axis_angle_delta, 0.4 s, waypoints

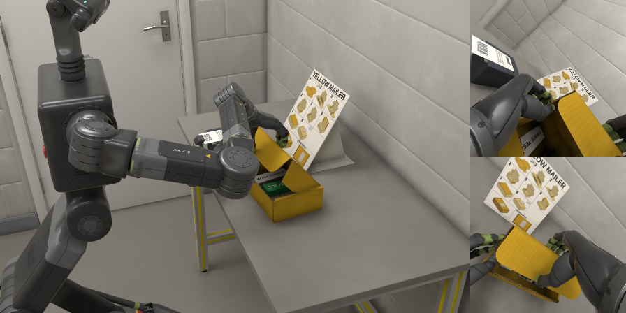R 515 13 983, 8 1 -100, 99 12 8, 68, tips 15 5 124, 21 88 125, 4 88 125, -13 86 121, -27 84 109. L 506 122 937, 98 -19 5, -19 -98 -5, 0, tips 15 -37 124, 21 -52 126, 4 -52 124, -12 -50 120, -27 -49 110. Base. Camera 24 -1335 1802, 24 82 -51, 96 -29 -3

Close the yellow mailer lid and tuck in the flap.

right position: -0.2 0.1 -0.4; rotation: 0.19 -0.56 -0.80 0.6; gripper: 6.5; thumb: 0.0 0.1 0.0; index: 0.0 -0.1 0.0; middle: 0.0 -0.1 0.0; ring: 0.0 -0.1 0.0; little: 0.0 0.0 0.0
left position: 0.1 0.0 0.1; rotation: -0.47 -0.18 -0.87 0.2; gripper: 0.6; thumb: 0.0 0.3 0.0; index: 0.0 -0.4 0.0; middle: 0.0 -0.4 0.0; ring: 0.0 -0.4 0.0; little: 0.0 -0.4 0.0
base: 0.0 0.0 0.0
